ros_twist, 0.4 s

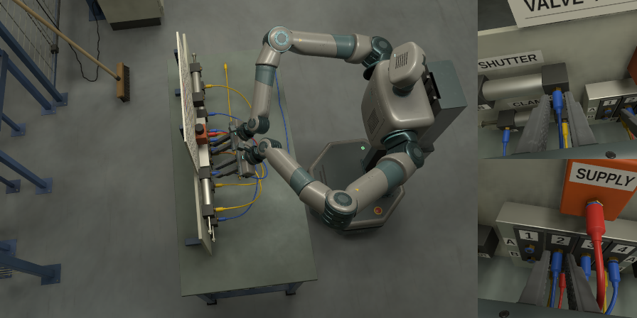R 789 28 1028, 72 0 -70, 0 -100 0, 23. L 781 180 1141, 77 1 -64, 1 -100 0, 23. Base. Camera 706 783 2715, -1 -38 -93, -99 11 -4

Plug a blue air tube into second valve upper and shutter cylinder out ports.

right_twist: {linear: {x: -0.090, y: -0.002, z: 0.093}, angular: {x: 0.00, y: 0.00, z: -0.02}}
right_gripper: {position: 0.023}
left_twist: {linear: {x: -0.144, y: 0.011, z: 0.127}, angular: {x: -0.01, y: 0.02, z: 0.09}}
left_gripper: {position: 0.023}
cmd_vel: {linear: {x: 0.000, y: 0.000}, angular: {z: 0.000}}
